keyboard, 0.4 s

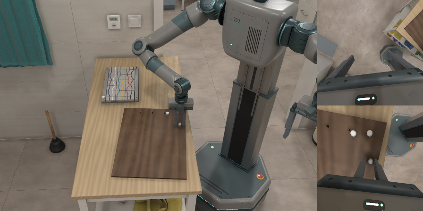R 113 1234 1296, 0 100 0, 100 0 -3, 29. L 483 785 723, 0 100 0, -73 0 68, 128. Base. Camera 1262, 0 65 76, 100 0 0

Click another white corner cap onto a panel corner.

R> x21
